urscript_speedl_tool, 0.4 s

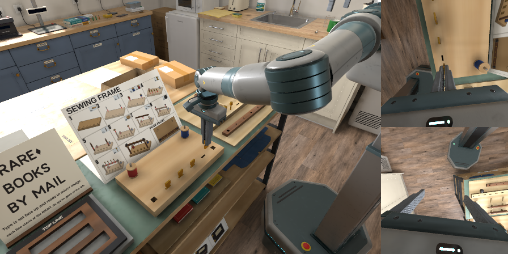R 733 248 1273, 0 100 0, -85 0 -53, 128. L 52 583 657, 1 100 1, -75 0 66, 4. Base. Camera 679, -1 62 79, 100 2 0

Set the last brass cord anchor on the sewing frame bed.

speedl(in_tool([0.000, 0.001, 0.000, 0.00, 0.00, 0.00]), a=5) # right
rq_move(0) # right
speedl(in_tool([0.026, -0.005, 0.034, 0.00, 0.01, 0.00]), a=5) # left
rq_move(255) # left
set_base([0.000, 0.000, 0.000])
